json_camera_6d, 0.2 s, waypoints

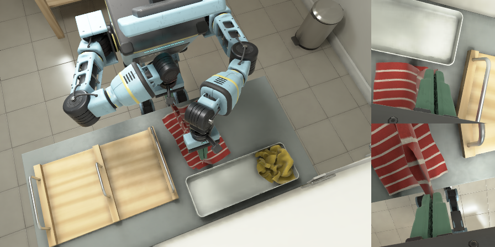R -65 -99 1106, 0 41 91, -94 32 -15, 2. L 62 114 1002, 10 66 75, -94 32 -16, 2. Base. Camera 1205, 4 -35 -94
{"right": {"position": [-0.065, -0.099, 1.106], "rotation": [0.353, 0.854, -0.382, -0.936, 0.320, -0.148], "gripper": 0.002}, "left": {"position": [0.062, 0.114, 1.002], "rotation": [0.339, 0.683, -0.647, -0.936, 0.315, -0.157], "gripper": 0.002}, "base": [0.000, 0.000, 0.000]}

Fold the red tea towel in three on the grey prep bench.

{"right": {"position": [-0.041, -0.120, 1.083], "rotation": [0.351, 0.865, -0.358, -0.936, 0.326, -0.132], "gripper": 0.001}, "left": {"position": [0.088, 0.091, 0.977], "rotation": [0.336, 0.666, -0.666, -0.936, 0.316, -0.157], "gripper": 0.000}, "base": [0.000, 0.000, 0.000]}
